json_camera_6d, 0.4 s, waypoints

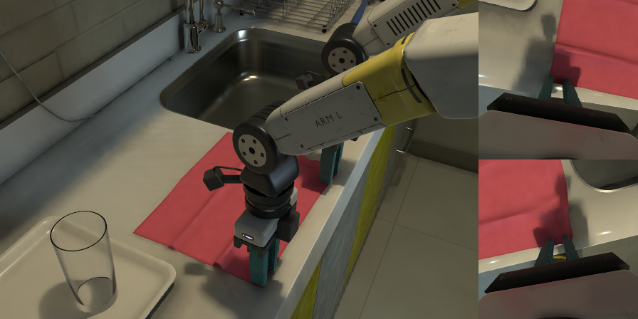R 177 25 991, 0 78 63, 50 -54 68, 24. L 39 175 800, 0 78 63, 49 -54 68, 24. Camera 654, 0 -78 -63
{"right": {"position": [0.177, 0.025, 0.991], "rotation": [-0.869, -0.312, 0.385, 0.496, -0.542, 0.679], "gripper": 0.024}, "left": {"position": [0.039, 0.175, 0.800], "rotation": [-0.869, -0.312, 0.384, 0.495, -0.544, 0.678], "gripper": 0.024}}

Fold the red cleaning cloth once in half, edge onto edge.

{"right": {"position": [0.184, 0.021, 1.003], "rotation": [-0.869, -0.313, 0.384, 0.495, -0.541, 0.679], "gripper": 0.024}, "left": {"position": [0.040, 0.180, 0.804], "rotation": [-0.869, -0.313, 0.383, 0.494, -0.545, 0.678], "gripper": 0.024}}
